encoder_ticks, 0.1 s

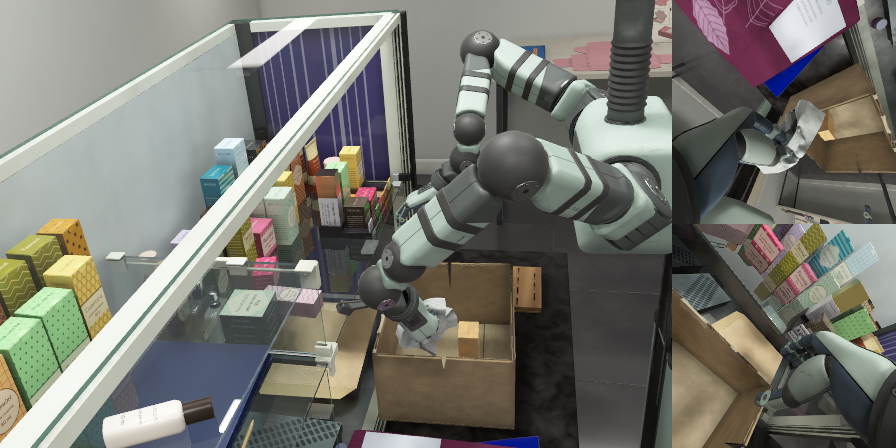R joints 121 29 54 133 64 34 10, 453 -140 333, 7 0 -100, 100 -2 7, 61, tips 13 2 104, 17 76 106, 4 76 106, -11 76 103. L joints 138 37 2 104 2 -60 95, 416 225 359, 4 -93 -37, 55 -29 79, 0, tips 8 -39 103, 18 -39 104, 3 -46 109, -10 -38 102. Torso joints 823. Base. Camera 269 1230 1093, 24 -85 -46, -97 -21 -11
3421,2378,2659,3557,2778,2436,2159,61,13,2,104,17,76,106,4,76,106,-11,76,103,3622,2466,2071,3229,2066,1371,3126,0,8,-39,103,18,-39,104,3,-46,109,-10,-38,102,823,0,0,2048

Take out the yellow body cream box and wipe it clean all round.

3358,2261,2646,3542,2805,2478,2279,62,12,2,104,17,76,106,3,77,106,-10,76,103,3622,2466,2071,3229,2066,1370,3126,0,16,-64,89,15,-24,96,4,-29,99,-10,-38,102,823,0,0,2048
